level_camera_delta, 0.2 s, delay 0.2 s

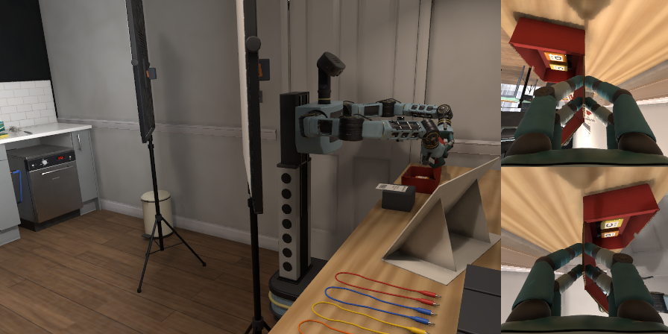R 771 417 1573, 44 71 54, -74 -5 67, 0, tips 18 -7 130, 19 5 130, -19 6 129, -19 -6 129. L 914 417 1801, -28 71 -64, 93 3 -37, 0, tips 18 5 130, 19 -7 130, -19 -7 131, -19 5 130. Base. Camera 1392, -1 25 97, 100 4 0

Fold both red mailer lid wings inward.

R493500506498532501500t500524485i500464470m500469477r500532476 L492499503501469499500t500476484i500536472m500537471r500466472 B500500500
